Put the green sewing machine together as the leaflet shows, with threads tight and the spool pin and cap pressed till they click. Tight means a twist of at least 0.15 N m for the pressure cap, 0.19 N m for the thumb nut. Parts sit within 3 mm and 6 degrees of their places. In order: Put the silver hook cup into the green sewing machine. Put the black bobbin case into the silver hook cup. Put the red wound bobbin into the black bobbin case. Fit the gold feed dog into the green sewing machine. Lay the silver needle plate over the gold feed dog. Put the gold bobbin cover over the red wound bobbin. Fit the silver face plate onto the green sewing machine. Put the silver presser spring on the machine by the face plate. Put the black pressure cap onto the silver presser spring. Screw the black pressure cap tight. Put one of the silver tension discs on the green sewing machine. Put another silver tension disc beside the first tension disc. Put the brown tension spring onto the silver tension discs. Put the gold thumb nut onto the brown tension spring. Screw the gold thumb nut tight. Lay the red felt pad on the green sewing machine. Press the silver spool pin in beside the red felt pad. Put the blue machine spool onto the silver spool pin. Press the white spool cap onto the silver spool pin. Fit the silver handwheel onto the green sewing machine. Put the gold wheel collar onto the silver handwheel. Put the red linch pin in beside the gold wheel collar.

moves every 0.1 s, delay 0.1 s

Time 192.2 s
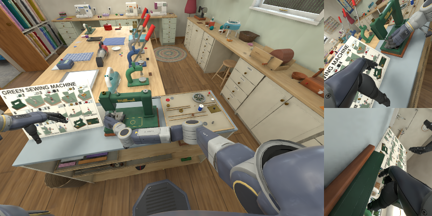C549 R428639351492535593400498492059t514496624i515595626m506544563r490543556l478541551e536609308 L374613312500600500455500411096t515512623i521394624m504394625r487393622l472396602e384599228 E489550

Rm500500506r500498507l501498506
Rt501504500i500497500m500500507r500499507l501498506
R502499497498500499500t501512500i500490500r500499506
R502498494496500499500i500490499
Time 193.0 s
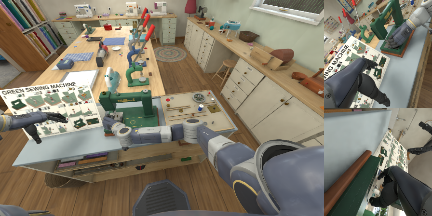C549 R429638345492547588400499491032t515514625i515579626m506544574r490540566l479539560e536608310 L374613312500600500455500411096t515512623i521394624m504394625r487393622l472396602e384599228 E489550

R501499491493499499500t500502500i500495500
R501500492495499499500t500502500
R501499495497500499500t500500499i500497500
R501499498t501508499i501490499m500500498r500500498l500500499
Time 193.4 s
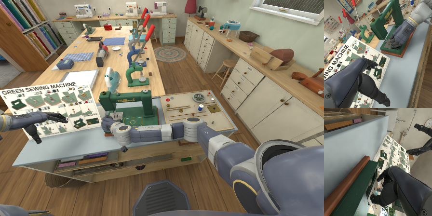C549 R429639343491554584401500490027t515518625i515575626m506544574r490540566l479539560e536607310 L374613312500600500455500411096t515512623i521394624m504394625r487393622l472396602e384599228 E489550

Rt500503500i500496500m500500501r499500500l500500499
Rt500500501i500501500m500500501l500500501e499497503
Ri499505500r500500501l500500501
Rt500498500
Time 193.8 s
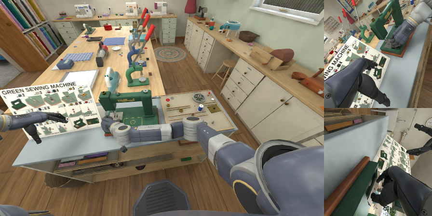C549 R429638342492554584400500490023t515520625i515573625m506544574r490540566l479539560e536606311 L374613312500600500455500411096t515512623i521394624m504394625r487393622l472396602e384599228 E489550

hold
R501501499
R501504499
R501505499
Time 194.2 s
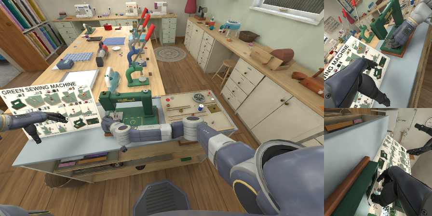C549 R429639342492554584400500490024t515519624i515574625m506544574r490540566l479539560e536606311 L374613312500600500455500411096t515512623i521394624m504394625r487393622l472396602e384599228 E489550

R501505499
hold
hold
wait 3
R502500502
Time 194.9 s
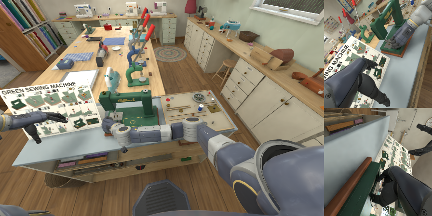C549 R428641342492554584400500490025t515519624i515574625m506544574r490540566l479539560e536607310 L374613312500600500455500411096t515512623i521394624m504394625r487393622l472396602e384599229 E489550

R502500504
R501500504
Rt501500500
R501500502
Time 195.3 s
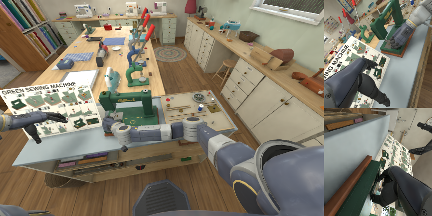C549 R428641344492554584400500490025t514519624i515574625m506544574r490540566l479539560e536607311 L374613312500600500455500411096t515512623i521394624m504394625r487393622l472396602e383599229 E489550

R501500502
hold
Rt501500500
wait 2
R501500501e500504496
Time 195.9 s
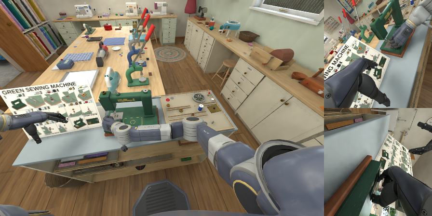C549 R428641344492554584400500490025t515519624i515574625m506544574r490540566l479539560e536606311 L374613313500600500455500411096t515512623i521394624m504394625r487393622l472396602e383599229 E489550

Re500513489
Rt501501500e500519483
Re500520480
Re498518479
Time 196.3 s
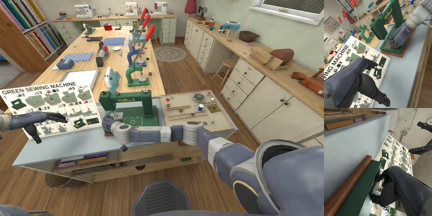C549 R428641344492554584400500490025t515519624i515574625m506544574r490540566l479539560e536611307 L374613313500600500455500411096t515512623i521394624m504394625r487393622l472396602e383599229 E489550

Re497516479
Ri500500501e497515480
Rt501501501e496514480
R502499500e496510484
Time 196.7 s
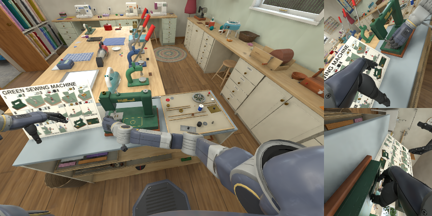C549 R428641344492554584400500490025t515519624i515574625m506544574r490540566l479539560e535619298 L374613313500600500455500411096t515512623i521394624m504394625r487393622l472396602e383599229 E489550

R502497497i500501500e498505492
R504493492
R508487486499500500500t500500499
R514481480498500500500t499500499
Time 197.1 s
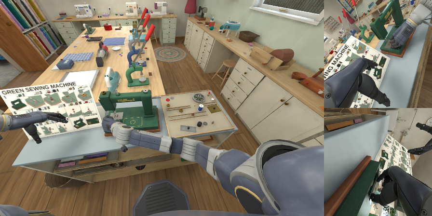C549 R429639343492554584400500490024t516520625i515575626m506544574r490540566l479539560e535622293 L374613312500600500455500411096t515512623i521394624m504394625r487393622l472396602e384599229 E489550

R521478476497500500500
R530479480496501500500t499499500
R539484489496501499500
R546490499496501499500
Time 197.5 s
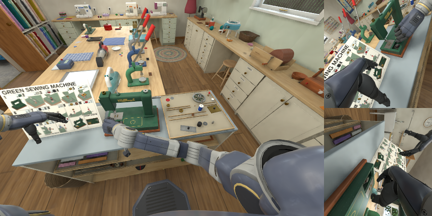C549 R438631334492558581400500490024t515520624i515575626m506544574r490540566l479539560e540625289 L374613312500600500455500411096t515512623i521394624m504394625r487393622l472396602e384599229 E489550

R550495507497501500500
R553498510497501500500
R554498510497501499500
R554497510497502499500
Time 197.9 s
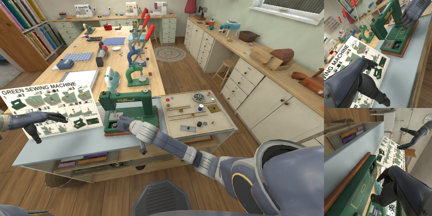C549 R458628336493562578400499491025t515519624i515575626m506544574r490540566l479539560e552631278 L374613312500600500455500411096t515512623i521394624m504394625r487393622l472396602e383599229 E489550

R553496511497502499500
R553495512497501499500
R553496512497501499500
R552496511497501499500
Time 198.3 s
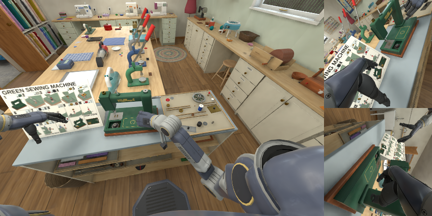C549 R481627340494565575400500493025t515519624i515575626m506544574r490540566l479539560e556634263 L374613313500600500455500411096t515512623i521394624m504394625r487393622l472396602e383599229 E489550

R552496511496501500500
R552497512496501500500
R553498512497501499500
R553499512497501499500
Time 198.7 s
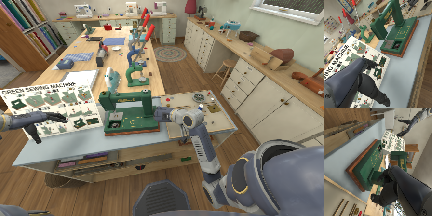C549 R503625345495569572400499493025t515519624i515575626m506544574r490540566l479539560e556634258 L374613313500600500455500411096t515512623i521394624m504394625r487393622l472396602e383599229 E489550

R553501511496501500500
R553501511496501500500
R552500512497502499500e518496514
R552500513497502499500
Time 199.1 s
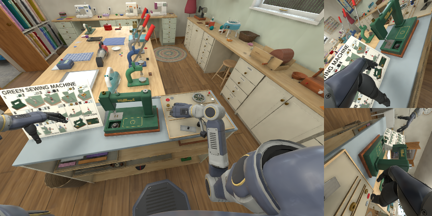C549 R529626351496573568400499495025t515519624i515575626m506544574r490540566l479539560e561633262 L374613313500600500455500411096t515512623i521394624m504394625r487393622l472396602e383599229 E489550

R552501514497501500500
R552501516497500500500e528490518
R553500516496501499500e531488518
R553500515496501499500e528487517
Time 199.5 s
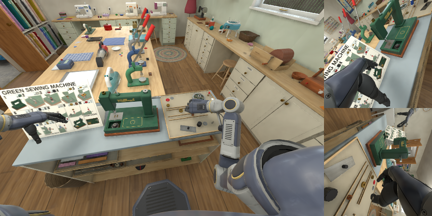C549 R551626357497576565400500496025t515519624i515575626m506544574r490540566l479539560e573629270 L374613312500600500455500411096t515512623i521394624m504394625r487393622l472396602e383599229 E489550

R552501514497501500500e526486516
R549503514497501500500
R546506515497501500500
R543512518498501499500
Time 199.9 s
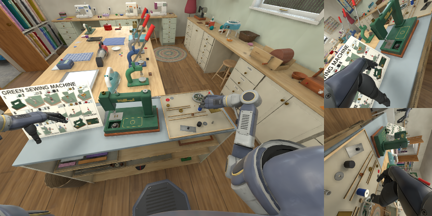C549 R571627363498579561400500497025t515519624i515575626m506544574r490540566l479539560e581625275 L374613312500600500455500411096t515512623i521394624m504394625r487393622l472396602e383599229 E489550

R540520521498502499500
R536524521
R533524520498501500500
R526522517
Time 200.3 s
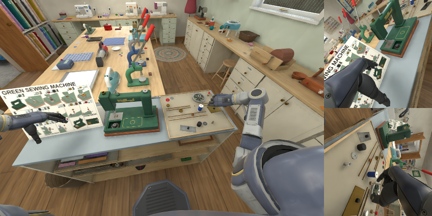C549 R589635372499581559400500498025t515519624i515575626m506544574r490540566l479539560e588618281 L374613312500600500455500411096t515512623i521394624m504394625r487393622l472396602e383599229 E489550

R517520511
R510516505
R505511502
R502506500
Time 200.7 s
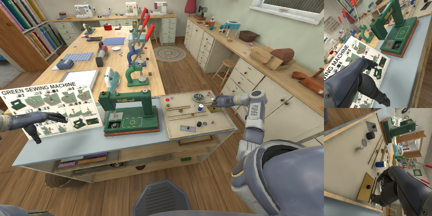C549 R597644377499582557400499499025t515519624i515575626m506544574r490540566l479539560e591614286 L374613312500600500455500411096t515512623i521394624m504394625r487393622l472396602e383599228 E489550

hold
hold
R500500499
hold
hold
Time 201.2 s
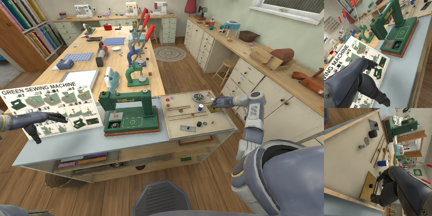C549 R598646378499582558400500499025t515519624i515575626m506544574r490540566l479539560e591614286 L374613312500600500455500411096t515512623i521394624m504394625r487393622l472396602e383599228 E489550

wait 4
R499500499
hold
R500499499
hold
R500500499
R500504498
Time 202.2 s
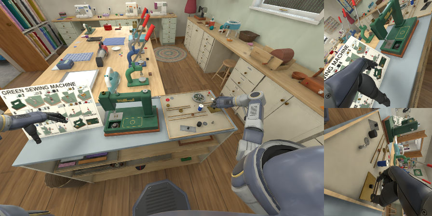C549 R597646378499582558400500499025t515519624i515575626m506544574r490540566l479539560e591614286 L374613312500600500455500411096t515512623i521394624m504394625r487393622l472396602e383599228 E489550

R500507498
R501508498
R500507498
R499505499
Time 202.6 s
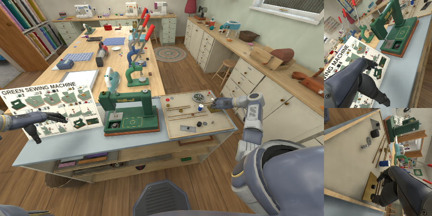C549 R597648377499582558400500499025t515519624i515575626m506544574r490540566l479539560e590614285 L374613312500600500455500411096t515512623i521394624m504394625r487393622l472396602e383599228 E489550

R499503499
hold
hold
Rt501501500
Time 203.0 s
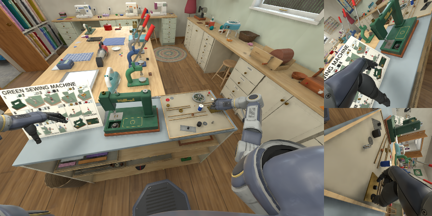C549 R597650377499582558400500499025t514519624i515574626m506544574r490540566l479539560e590615285 L374613313500600500455500411096t515512623i521394624m504394625r487393622l472396602e383599229 E489550

hold
hold
R501502500t502501500i501500499
R501502501
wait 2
Rt501504499i500498500
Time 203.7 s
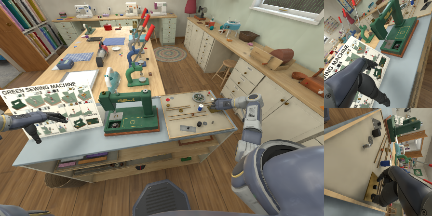C549 R597650378499582558400500499025t514519624i515575625m506544574r490540566l479539560e590614286 L374613313500600500455500411096t515512623i521394624m504394625r487393622l472396602e383599229 E489550

Rt501508499i500494500m500500498r500500498l500500498
Rt502513498i501489499m500500497r500500497
Rt502517497i502483497m500500497l501500497
Rt502517496i502482496m500500497r500500497
R501502499t502513496i502486496m500500497r500500497l501501497
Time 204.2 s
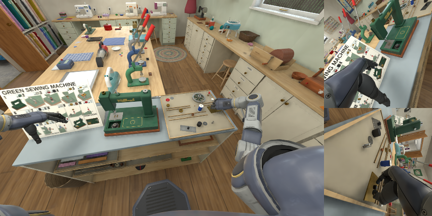C549 R597650378499582558400500499002t515535622i517560623m506544571r490540563l479539557e590614286 L374613312500600500455500411096t515512623i521394624m504394625r487393622l472396602e383599229 E489550

Rt501511497i501490497m500500497
Rt501511497m500500497r500500497l500500498
Rt501511497i501490497m500500497l500500498
R500501499t502513497i502489497m500500497r500501497l500500498
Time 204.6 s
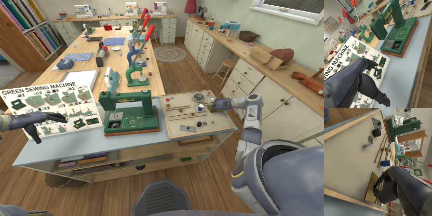C549 R597650378499582558400500499000t515536622i516559623m506544568r490540560l479540555e590614286 L374613312500600500455500411096t515512623i521394624m504394625r487393622l472396602e383599229 E489550

R500499499t502513496i502488496m500500497l500501498
R501496499t502514496i502487496m500500497r500501498l500501498
R500492497
R499489495t501508498i501492498m500501498r499501498l500501499
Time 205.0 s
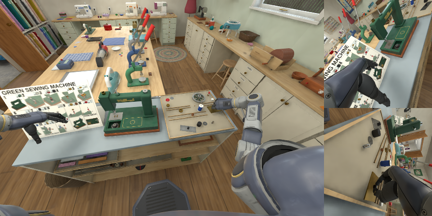C549 R597649377499582557400500499000t515537623i516559624m507544564r490541557l479541552e590614285 L374613312500600500455500411096t515512623i521394624m504394625r487393622l472396602e383599228 E489550

R499492495t501503499i501496499l500501499
Rt501504499i501495499r500501499
R500498499t500507498i501493498r500501500
Rt500509497i501491497
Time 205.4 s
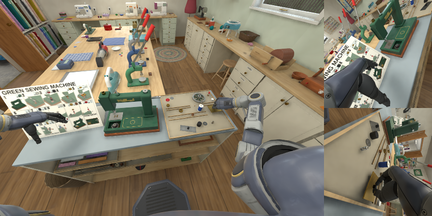C549 R597647376499582558400500499001t516536623i516559624m507545562r490542556l478542551e590615285 L374612312500600500455500411096t515512623i521394624m504394625r487393622l472396602e383599228 E489550

Rt500511496i501489496
R500500499t501510497i501491497
Rt500494503i499506503m500499512r500498510l501497509
Rt499496503i499505503
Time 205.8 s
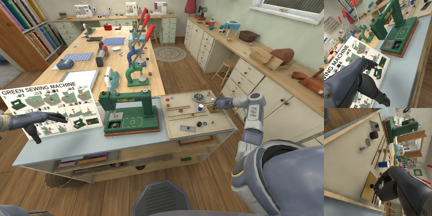C549 R597647376499582558400500499000t516542622i517553623m507545562r490542556l478542551e590615285 L374613312500600500455500411096t515512623i521394624m504394625r487393622l472396602e383599228 E489550

Rt500498502i500501501m500499507r500499505l500499505
Rt500499502i500503502m499500502r500500502l500500502
Rt499488503i499513503m499500501r500500501
Rt500472503i499527503
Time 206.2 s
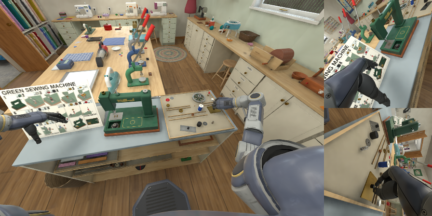C549 R597647376499582558400500499000t515538625i516558626m506543573r490540565l479539559e590615285 L374613312500600500455500411096t515512623i521394624m504394625r487393622l472396602e383599228 E489550

Rt500459500i499538499
Rt501464497i500528498
Rt500474495i500520496
Ri500512497
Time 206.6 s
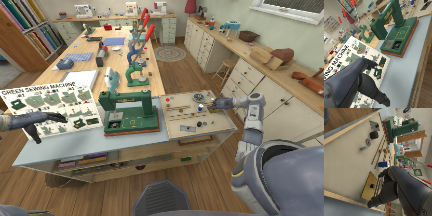C549 R597647376499582558400500499062t515494625i515598626m506543574r490540566l479539560e590615285 L374613312500600500455500411096t515512623i521394624m504394625r487393622l472396602e383599228 E489550

Ri500508498
hold
R500499500499501500500t500512502i500489502
R500499502498504500500t500516500
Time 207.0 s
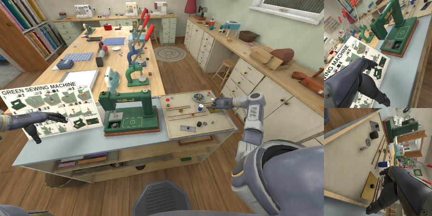C549 R597647376499582557400500499071t515488623i515606624m506543574r490540566l479539560e590615285 L374613312500600500455500411096t515512623i521394624m504394625r487393622l472396602e383599228 E489550

R500499503498505500500t500516497i500488501
R500499503498505500500t500511492i500489493
R501499502497506500500t501512484i500490490
R501500503497506500500t501510486i501488483
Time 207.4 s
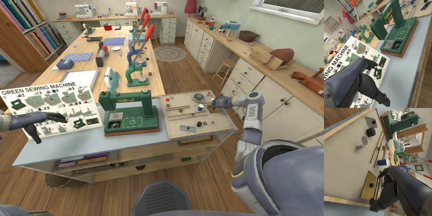C549 R597647378504584553400500508039t516510616i515585620m506543574r490540566l479539560e589615285 L374613312500600500455500411096t515512623i521394624m504394625r487393622l472396602e383599228 E489550

R500500503497505500500t501512490i501490487
R499499503497505500500t501511496i501490492
R499499503497506501500i501490498
R500499503497506501500t500502500i500495500e502498501
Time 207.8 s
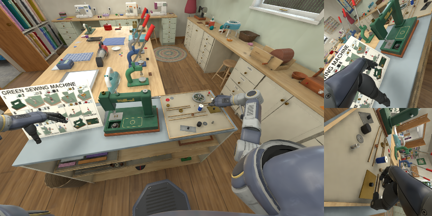C549 R597647380508587549401500516019t517523606i517572607m506543574r490540566l479539560e589615286 L374613312500600500455500411096t515512623i521394624m504394625r487393622l472396602e383599228 E489550

R501500502498504500500i501496500
R501500500t500499500i500498500
Rt500502500
Rt500501499
Rt500505498i501494498m501500498r500500498l500500498
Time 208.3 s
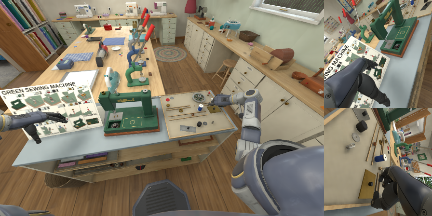C549 R598647380510588547402500520016t517524607i517568608m506543574r490540566l479539560e590614286 L374612312500600500455500411096t515512623i521394624m504394625r487393622l472396602e383599228 E489550

Rt500501500i500499500m501500500r500500501l500501500
Rt501504499i501496498m500500499r500500499l500500499
Rt500500501i499503501m500500502r500500501l500500501
hold
R500501499
